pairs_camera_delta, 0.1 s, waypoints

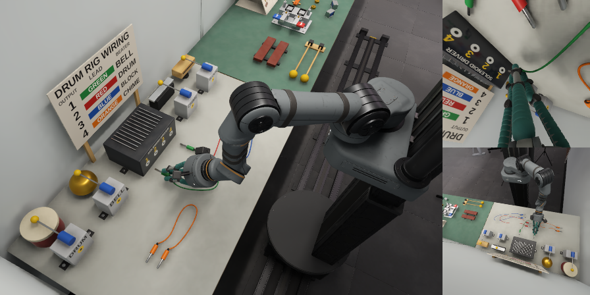R -176 88 1054, -71 11 70, 56 68 47, 17. Base. Camera 980, 7 -57 -82

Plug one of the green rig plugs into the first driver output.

position x=-2 y=-4 z=+3 grip=-17 | base forward=+0 left=-1 turn_left=+0.0
